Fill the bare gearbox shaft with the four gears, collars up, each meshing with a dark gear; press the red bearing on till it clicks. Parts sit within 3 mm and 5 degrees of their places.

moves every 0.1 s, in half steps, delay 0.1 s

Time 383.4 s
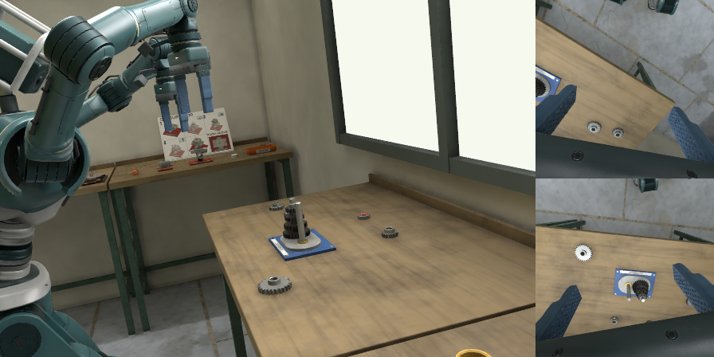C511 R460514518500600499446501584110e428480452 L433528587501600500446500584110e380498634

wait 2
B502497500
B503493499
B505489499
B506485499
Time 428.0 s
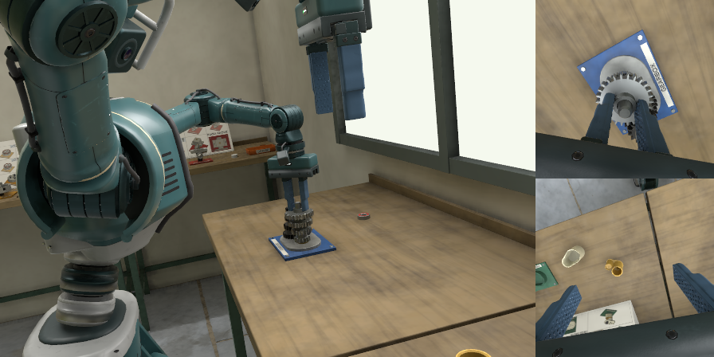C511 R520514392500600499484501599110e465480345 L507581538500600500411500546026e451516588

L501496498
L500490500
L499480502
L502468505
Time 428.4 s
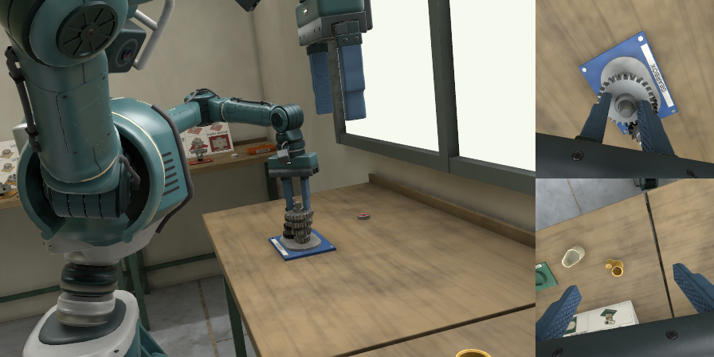C511 R520514392500600499484501599110e465480345 L507580537500600500411500546033e452515588

L520452519503500499500e499478497
L538446538503500499506
L556464557505500498500
L567492572505500498509
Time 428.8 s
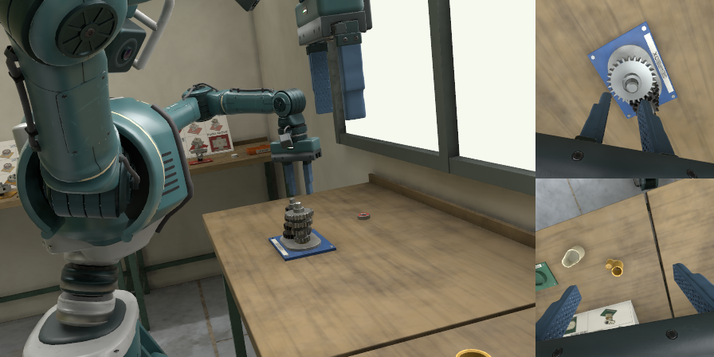C511 R520514392500600499484501599110e465480345 L511571542501600501411501546034e451512587

L571510578505500498500
L572520576506502496504
L571534574506502496500e532506486
L570546571508500497503
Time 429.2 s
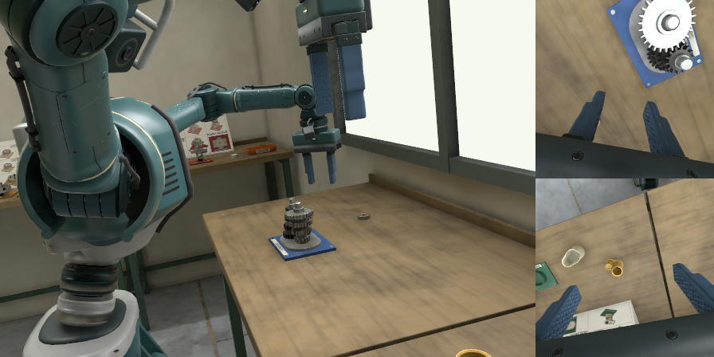C511 R520514392500600499484501599110e465480345 L526571557503600504411500546047e456513585

L566556570508500497500
L565560567507502494505
L566560565507502494500
L562554559506500496500
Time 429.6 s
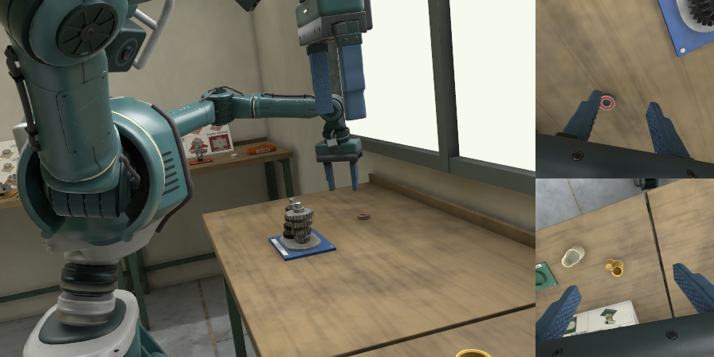C511 R520514392500600499484501599110e465480345 L541582572505599509412500547055e465517581

L548542545505500498500
L531528529503502497500
L514514513
hold
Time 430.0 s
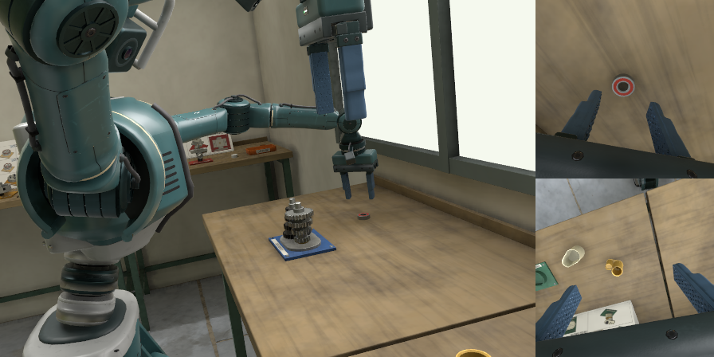C511 R520514392500600499484501599110e465480345 L551591582506599512412500547055e474522575

L502500501
hold
L500502500
L500512500
L500526500500498500490
